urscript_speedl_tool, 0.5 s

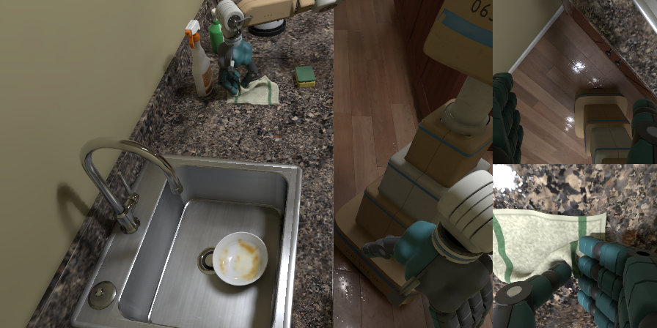R -85 732 1012, 2 99 11, -99 0 11, 9, tips 0 -18 180, 43 16 184, 14 16 184, -14 16 184, -43 16 184. L 252 613 199, 0 100 0, -58 0 82, 156, tips 0 97 180, 43 -93 183, 14 -93 183, -14 -93 183, -43 -93 183. Camera 1650, -6 77 64, 100 8 0

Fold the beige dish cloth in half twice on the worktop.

speedl(in_tool([0.000, 0.000, 0.000, 0.00, 0.00, 0.00]), a=5) # right
rq_move(217) # right
set_thumb([0.000, -0.009, -0.001]) # right
set_index([0.000, 0.015, 0.000]) # right
set_middle([0.000, 0.013, 0.000]) # right
set_ring([0.000, 0.013, 0.000]) # right
set_little([0.000, 0.015, 0.000]) # right
speedl(in_tool([0.000, 0.000, 0.000, 0.00, 0.00, 0.00]), a=5) # left
rq_move(0) # left
set_thumb([0.000, 0.000, 0.000]) # left
set_index([0.000, 0.000, 0.000]) # left
set_middle([0.000, 0.000, 0.000]) # left
set_ring([0.000, 0.000, 0.000]) # left
set_little([0.000, 0.000, 0.000]) # left
